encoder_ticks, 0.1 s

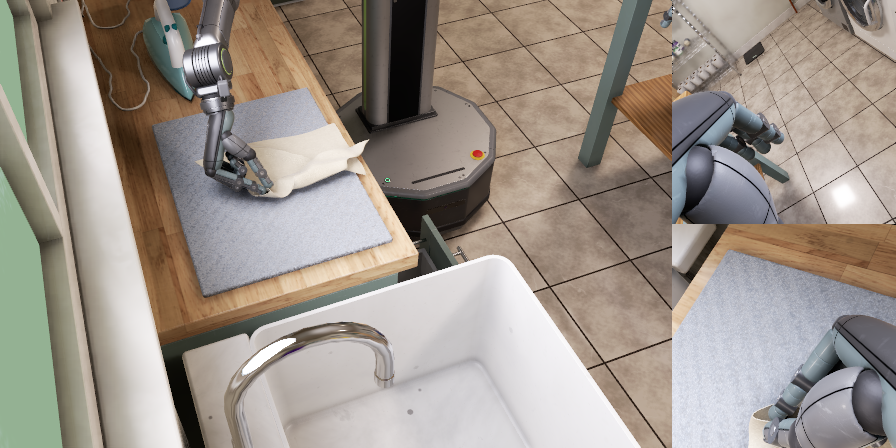R joints 25 47 49 57 -55 69, 716 -666 900, 48 59 -64, 26 -80 -54, 0, tips 18 43 149, 20 60 149, 8 53 75, -12 50 67, -26 49 61. L joints 32 13 97 9 -91 10, 729 265 1006, 0 0 -100, -100 0 0, 114, tips 18 13 147, 25 -124 148, 5 -124 149, -15 -125 145, -33 -123 122. Torso joints 869. Camera 1721 -848 1879, -64 21 -73, 34 94 -3
2338,2582,2610,2697,1427,2836,0,18,43,149,20,60,149,8,53,75,-12,50,67,-26,49,61,2415,2196,3148,2155,1016,2164,114,18,13,147,25,-124,148,5,-124,149,-15,-125,145,-33,-123,122,869

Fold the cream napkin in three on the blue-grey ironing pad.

2335,2583,2631,2653,1445,2851,0,19,59,144,22,49,145,8,53,75,-12,51,66,-25,49,61,2415,2196,3148,2155,1016,2164,114,18,13,147,25,-124,148,5,-124,149,-15,-125,145,-33,-123,122,869
